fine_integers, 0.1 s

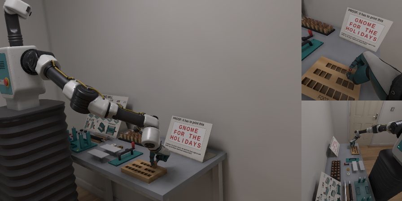R 274 -598 54, 4 41 -91, 100 -9 0, 5, tips 16 33 124, 16 60 125, 6 45 63, -10 43 56, -22 42 51. Base. Camera -631 -1367 595, 75 63 -20, 63 -77 -8
27392,-59800,5399,-20848,-19048,-4455,470,1582,3286,12394,1623,6029,12512,623,4482,6252,-1037,4318,5594,-2190,4159,5086,0,0,0

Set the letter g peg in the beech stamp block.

27407,-59852,5056,-20852,-19048,-4457,0,1811,4901,11880,1852,4449,11919,621,4484,6243,-1075,4275,5548,-2116,4071,5143,2,-9,-1
